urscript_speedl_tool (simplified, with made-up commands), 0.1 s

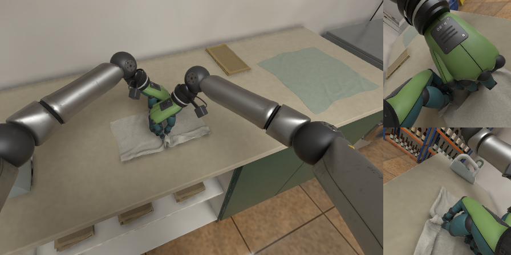R -96 522 408, -9 100 -3, -95 -9 -28, 0, tips 14 40 125, 21 50 126, 8 51 126, -13 48 122, -27 49 110. L -122 529 505, -16 99 -5, -95 -16 -28, 0, tips 16 -39 125, 22 -52 126, 4 -48 125, -13 -47 122, -28 -49 109. Camera 547, 0 77 64, 100 0 0

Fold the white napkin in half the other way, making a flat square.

right: speedl(in_tool([0.001, -0.021, -0.008, 0.00, 0.00, 0.00]), a=5)
right: rq_move(255)
right: set_thumb([0.000, 0.000, 0.000])
right: set_index([0.000, 0.000, 0.000])
right: set_middle([0.000, 0.000, 0.000])
right: set_ring([0.000, 0.000, 0.000])
right: set_little([0.000, 0.000, 0.000])
left: speedl(in_tool([0.001, -0.027, -0.005, 0.00, 0.00, 0.00]), a=5)
left: rq_move(255)
left: set_thumb([0.000, 0.000, 0.000])
left: set_index([0.000, 0.000, 0.000])
left: set_middle([0.000, 0.000, 0.000])
left: set_ring([0.000, 0.000, 0.000])
left: set_little([0.000, 0.000, 0.000])
